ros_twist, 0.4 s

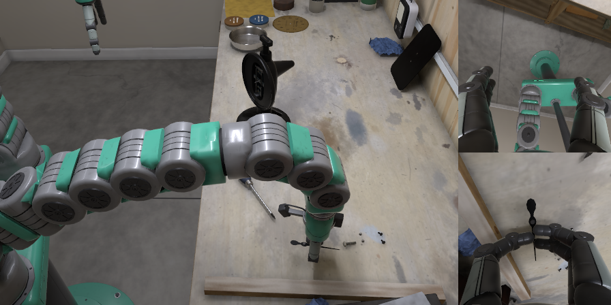R 782 -361 44, 5 7 -100, 47 88 9, 0, tips 0 -9 129, 12 6 131, -12 6 130. L 401 173 357, 0 0 -100, -8 -100 0, 126, tips 0 75 145, 12 -74 147, -12 -74 147. Camera 494 -829 845, 16 70 -69, 97 -25 -4

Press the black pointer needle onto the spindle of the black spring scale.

right_twist: {linear: {x: -0.018, y: 0.108, z: 0.060}, angular: {x: 0.27, y: -0.20, z: -0.50}}
right_gripper: {position: 0.000}
right_thumb: {thumb_x: 0.000, thumb_y: 0.000, thumb_z: 0.000}
right_index: {index_x: 0.000, index_y: 0.000, index_z: 0.000}
right_middle: {middle_x: 0.000, middle_y: 0.000, middle_z: 0.000}
left_twist: {linear: {x: 0.000, y: 0.000, z: 0.000}, angular: {x: 0.00, y: 0.00, z: 0.00}}
left_gripper: {position: 0.126}
left_thumb: {thumb_x: 0.000, thumb_y: 0.000, thumb_z: 0.000}
left_index: {index_x: 0.000, index_y: 0.000, index_z: 0.000}
left_middle: {middle_x: 0.000, middle_y: 0.000, middle_z: 0.000}
